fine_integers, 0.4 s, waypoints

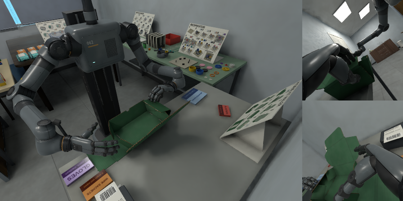R 538 -242 930, -10 96 -25, 99 10 0, 96, tips 27 -30 114, 31 122 115, 6 127 119, -20 124 113. L 446 104 879, 6 -80 -60, -4 60 -80, 43, tips 17 -17 124, 26 -77 125, 6 -77 125, -15 -77 121. Base. Camera 1012 -361 1458, -62 48 -62, 64 77 -4
53850,-24186,93037,-13047,-14483,-10143,9600,2698,-3045,11374,3085,12230,11498,560,12743,11918,-1970,12406,11337,44631,10352,87865,-958,27774,-13908,4296,1678,-1710,12371,2624,-7652,12455,560,-7662,12473,-1525,-7669,12098,0,0,0

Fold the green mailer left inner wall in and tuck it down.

54208,-18643,93870,-12565,-13405,-10962,9600,2628,-3157,11371,3095,12423,11459,560,12774,11913,-1919,12391,11341,44646,10323,87724,-968,27817,-13861,4179,1693,-1720,12397,2597,-7667,12454,560,-7367,12443,-1484,-7621,12094,-1,0,1
